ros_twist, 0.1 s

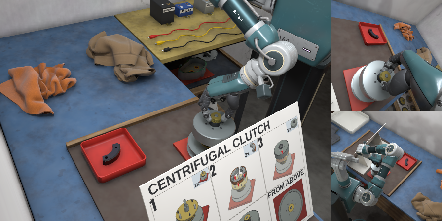R 449 18 159, 1 0 -100, 51 -86 0, 22, tips 11 27 124, 24 63 125, 6 65 126, -10 43 56, -22 42 51. Base. Camera 1018 378 743, -54 -52 -66, -73 68 6

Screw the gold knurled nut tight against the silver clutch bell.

twist: {linear: {x: 0.000, y: 0.000, z: 0.000}, angular: {x: 0.04, y: -0.06, z: 1.40}}
gripper: {position: 0.025}
thumb: {thumb_x: 0.000, thumb_y: 0.000, thumb_z: 0.000}
index: {index_x: 0.008, index_y: 0.016, index_z: 0.001}
middle: {middle_x: 0.000, middle_y: 0.000, middle_z: 0.000}
ring: {ring_x: 0.000, ring_y: 0.000, ring_z: 0.000}
little: {little_x: 0.000, little_y: 0.000, little_z: 0.000}
cmd_vel: {linear: {x: 0.000, y: 0.000}, angular: {z: 0.00}}
